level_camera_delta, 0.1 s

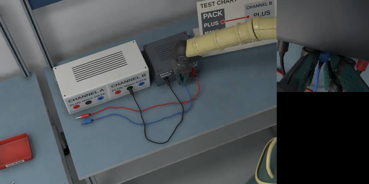R 71 1789 1148, -2 100 5, 95 0 31, 16. Camera 1850, -6 85 52, 100 7 0

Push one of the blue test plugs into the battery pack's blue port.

R500499500500500500515
